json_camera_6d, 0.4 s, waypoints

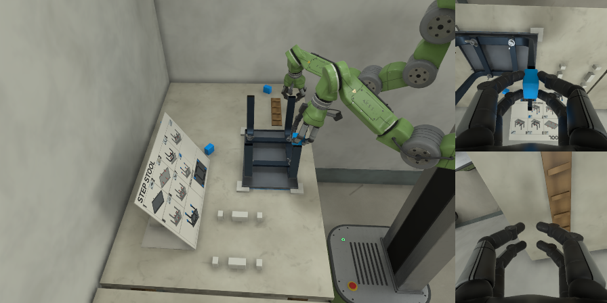R 314 -263 1549, 13 51 85, -94 -22 27, 18, tips 18 -17 146, 18 16 146, -18 17 146, -18 -16 146. L 244 -48 1109, -27 66 70, -8 71 -70, 18, tips 18 16 145, 18 -18 145, -18 -18 145, -18 16 145. Base. Camera 1874, -4 -70 -71
{"right": {"position": [0.314, -0.263, 1.549], "rotation": [-0.326, 0.832, -0.450, -0.937, -0.220, 0.272], "gripper": 0.018, "thumb": [0.018, -0.017, 0.146], "index": [0.018, 0.016, 0.146], "middle": [-0.018, 0.017, 0.146], "ring": [-0.018, -0.016, 0.146]}, "left": {"position": [0.244, -0.048, 1.109], "rotation": [0.960, 0.242, 0.141, -0.076, 0.709, -0.701], "gripper": 0.018, "thumb": [0.018, 0.016, 0.145], "index": [0.018, -0.018, 0.145], "middle": [-0.018, -0.018, 0.145], "ring": [-0.018, 0.016, 0.145]}, "base": [0.000, 0.000, 0.000]}

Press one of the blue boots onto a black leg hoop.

{"right": {"position": [0.314, -0.263, 1.548], "rotation": [-0.326, 0.832, -0.449, -0.937, -0.220, 0.272], "gripper": 0.017, "thumb": [0.018, -0.017, 0.147], "index": [0.018, 0.016, 0.146], "middle": [-0.018, 0.016, 0.146], "ring": [-0.018, -0.016, 0.146]}, "left": {"position": [0.243, -0.040, 1.118], "rotation": [0.960, 0.242, 0.140, -0.077, 0.709, -0.701], "gripper": 0.003, "thumb": [0.018, -0.008, 0.132], "index": [0.018, 0.017, 0.125], "middle": [-0.018, 0.018, 0.125], "ring": [-0.018, -0.018, 0.125]}, "base": [0.000, 0.000, 0.000]}
